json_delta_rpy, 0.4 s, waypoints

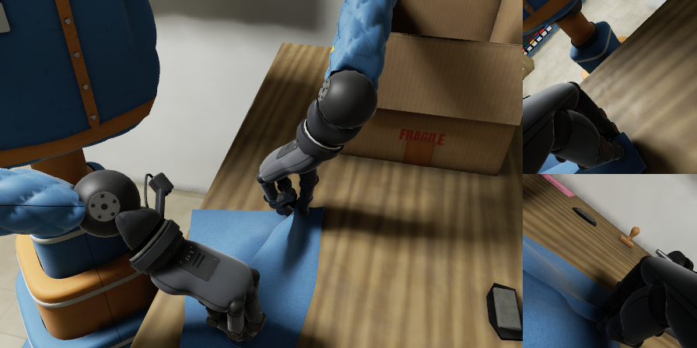R 547 99 27, 16 13 -98, 77 61 21, 0, tips 16 36 124, 24 51 125, 6 50 124, -14 42 56. L 404 280 25, 16 13 -98, 76 61 20, 0, tips 17 -36 125, 24 -53 126, 6 -52 126, -14 -43 56. Camera 878 -73 560, -67 41 -63, 52 85 0

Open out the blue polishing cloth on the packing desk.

{"right": {"position": {"x": 30.5, "y": 32.2, "z": -4.1}, "rotation": {"roll": -5.2, "pitch": 5.9, "yaw": -1.2}, "thumb": {"thumb_x": 5.0, "thumb_y": 32.8, "thumb_z": -15.3}, "index": {"index_x": -1.0, "index_y": -17.2, "index_z": -7.6}, "middle": {"middle_x": 0.0, "middle_y": -13.3, "middle_z": -8.0}, "ring": {"ring_x": 0.2, "ring_y": -0.7, "ring_z": 0.7}}, "left": {"position": {"x": 32.4, "y": 35.5, "z": -2.3}, "rotation": {"roll": -4.7, "pitch": 5.5, "yaw": -1.1}, "thumb": {"thumb_x": 4.3, "thumb_y": -36.8, "thumb_z": -17.0}, "index": {"index_x": -1.9, "index_y": 21.1, "index_z": -8.7}, "middle": {"middle_x": 0.0, "middle_y": 16.4, "middle_z": -9.4}, "ring": {"ring_x": 0.1, "ring_y": 0.0, "ring_z": -0.1}}}
